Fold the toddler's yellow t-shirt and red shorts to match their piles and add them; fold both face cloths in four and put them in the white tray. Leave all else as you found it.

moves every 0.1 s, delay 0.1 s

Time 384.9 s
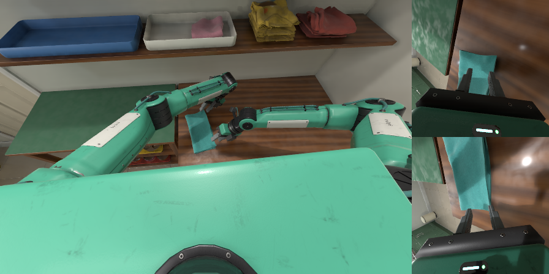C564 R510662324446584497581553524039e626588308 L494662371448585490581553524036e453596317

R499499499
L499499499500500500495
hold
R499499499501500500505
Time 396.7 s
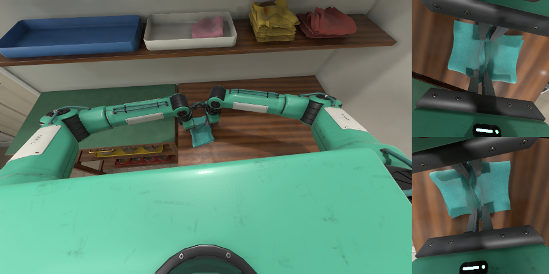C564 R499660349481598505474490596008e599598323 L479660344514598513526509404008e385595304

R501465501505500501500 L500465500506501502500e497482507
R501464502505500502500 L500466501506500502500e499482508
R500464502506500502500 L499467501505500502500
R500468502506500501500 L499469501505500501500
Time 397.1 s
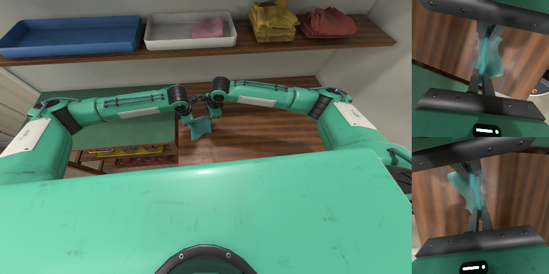C564 R499644350478597513474481595008e602593324 L479644344512597522525518405008e383588307

R500479501 L499480500
hold
hold
hold
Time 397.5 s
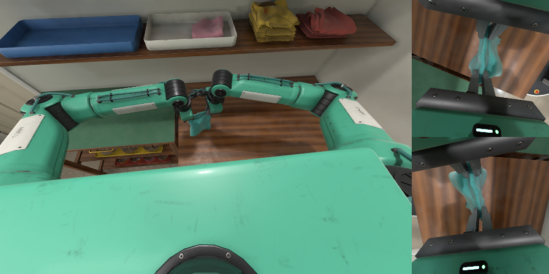C564 R499640351478596515474479594008e602591325 L479641345512596523525520405008e383586307

hold
hold
hold
hold
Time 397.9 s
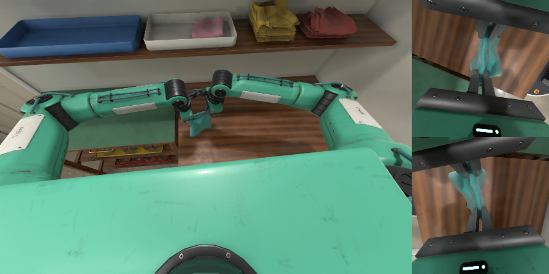C564 R499640351478596515474479594008e602591325 L479641345512596524525520405008e383586307

hold
hold
hold
hold
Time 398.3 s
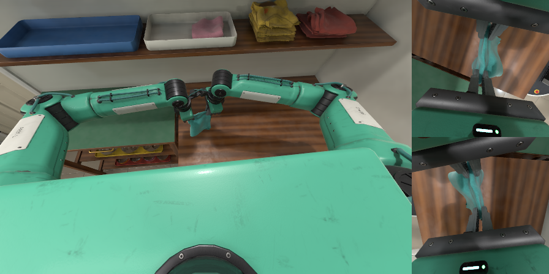C564 R499640351478596515474479594008e602591325 L479641345512596524525520405008e383586307

hold
hold
hold
hold
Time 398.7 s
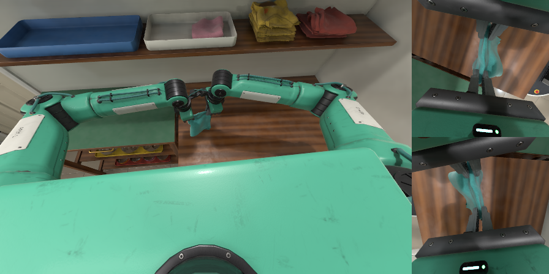C564 R499640351478596515474479594008e602591325 L479641345512596524525520405008e383586307

hold
hold
hold
hold
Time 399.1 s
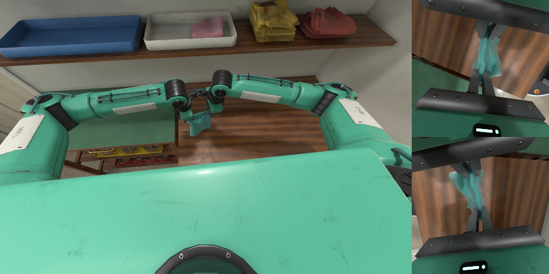C564 R499640351478596515474479594008e602591325 L479641345512596524525520405008e383586307

hold
hold
hold
R495479500506501501500 L493479500507501502500
